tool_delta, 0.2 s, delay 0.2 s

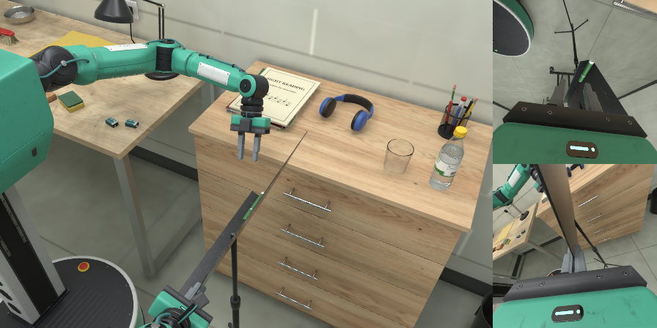R -101 864 527, 26 47 84, 83 34 -44, 2. L 6 933 1027, -8 83 -56, 91 -17 -38, 36. Camera 1015, 0 68 73, 100 0 0

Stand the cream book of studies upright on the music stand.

R500500501500500500498 L542472432482531497509
